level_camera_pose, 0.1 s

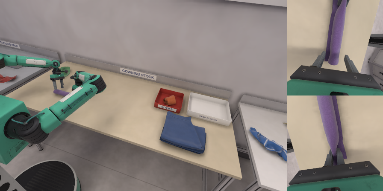R -524 872 1033, -28 94 -17, 31 26 92, 12. L -699 836 1102, 8 91 -40, -30 -36 -88, 64. Base. Camera 901, 4 62 78, 100 -7 0
R369718508472594483531526592012 L325709526508591460470464412064 B500500500

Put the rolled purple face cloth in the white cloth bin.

R369718509469591474530535589007 L325708526511595471469475408061
